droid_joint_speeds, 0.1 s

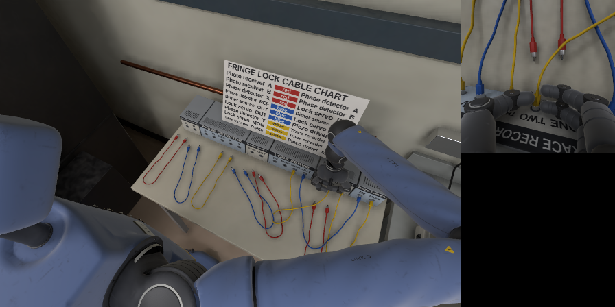R joints 108 58 -124 109 -76 -5 47, 680 -486 38, 1 -17 -98, -4 98 -17, 9, tips 0 -17 159, 15 13 159, -15 14 159. Torso joints 747. Base. Camera 134 -369 1001, 45 31 -84, 47 -88 -7

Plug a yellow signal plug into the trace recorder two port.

[0.08, 0.02, 0.04, 0.09, -0.10, 0.04, 0.06, 0.88, 0.000, 0.000, 0.000, 0.000, 0.000, 0.000, 0.000, 0.009, 0.005, 0.000, 0.000, 0.000, 0.00]
